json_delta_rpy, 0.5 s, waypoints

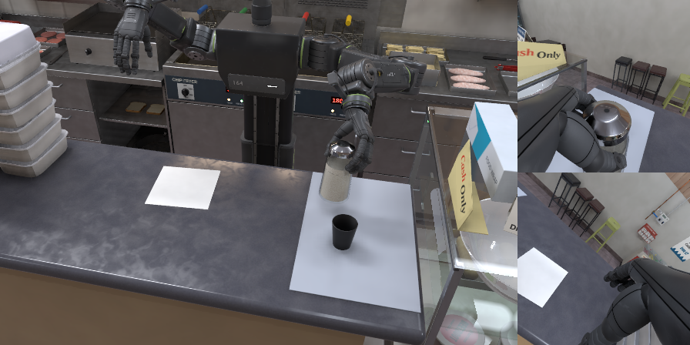R 555 -181 1472, 0 0 -100, 100 0 0, 81, tips 13 -10 103, 18 89 104, 3 89 105, -11 90 102, -24 88 86. L 675 301 1350, 53 -47 -71, -66 -75 0, 51, tips 13 -8 105, 18 -71 105, 3 -73 105, -11 -71 102, -23 -67 92. Camera 1473 297 1900, -78 -17 -60, -21 98 1

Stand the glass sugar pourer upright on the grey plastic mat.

{"right": {"position": {"x": -0.4, "y": 0.4, "z": 0.2}, "rotation": {"roll": 0.0, "pitch": -0.1, "yaw": 0.0}}, "left": {"position": {"x": -10.9, "y": 47.1, "z": -25.7}, "rotation": {"roll": 0.1, "pitch": 0.1, "yaw": 1.2}, "grip": 0.45, "thumb": {"thumb_x": 2.0, "thumb_y": -30.8, "thumb_z": -7.0}, "index": {"index_x": -0.4, "index_y": 17.5, "index_z": -2.9}, "middle": {"middle_x": 0.5, "middle_y": 10.4, "middle_z": -1.7}, "ring": {"ring_x": 0.1, "ring_y": 4.3, "ring_z": -0.3}, "little": {"little_x": 0.0, "little_y": 0.1, "little_z": 0.0}}}
